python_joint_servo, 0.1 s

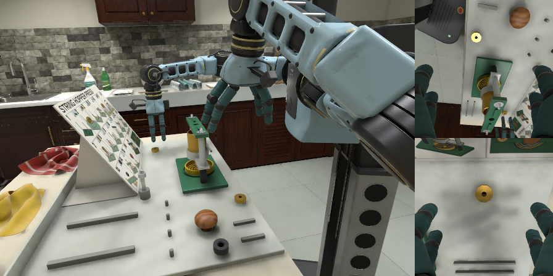R joints 98 10 -102 54 -78 86 -71, 589 -76 90, 0 0 -100, 39 -92 0, 106, tips 18 -61 132, 19 61 131, -19 62 132, -19 -61 131. L joints 129 95 -83 144 -53 103 89, 262 259 242, 14 -21 -97, 85 53 1, 112, tips 18 66 131, 19 -66 131, -19 -67 131, -19 66 131. Torso joints 657. Base. Camera 229 754 377, 19 -92 -34, -98 -18 -4
right.servo_j([1.705, 0.182, -1.780, 0.935, -1.358, 1.503, -1.238])
right.gripper.move(0.106)
right.move_thumb(0.018, -0.061, 0.132)
right.move_index(0.019, 0.061, 0.131)
right.move_middle(-0.019, 0.062, 0.132)
right.move_ring(-0.019, -0.061, 0.131)
left.servo_j([2.248, 1.665, -1.457, 2.512, -0.928, 1.803, 1.558])
left.gripper.move(0.112)
left.move_thumb(0.018, 0.066, 0.131)
left.move_index(0.019, -0.066, 0.131)
left.move_middle(-0.019, -0.067, 0.131)
left.move_ring(-0.019, 0.066, 0.131)
torso.move(0.657)
base.move(0.000, 0.000, 0.000)

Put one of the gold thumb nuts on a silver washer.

right.servo_j([1.681, 0.184, -1.788, 0.939, -1.369, 1.478, -1.237])
right.gripper.move(0.086)
right.move_thumb(0.018, -0.050, 0.132)
right.move_index(0.019, 0.050, 0.131)
right.move_middle(-0.019, 0.052, 0.132)
right.move_ring(-0.019, -0.050, 0.131)
left.move_thumb(0.018, 0.066, 0.132)
left.move_middle(-0.019, -0.066, 0.131)
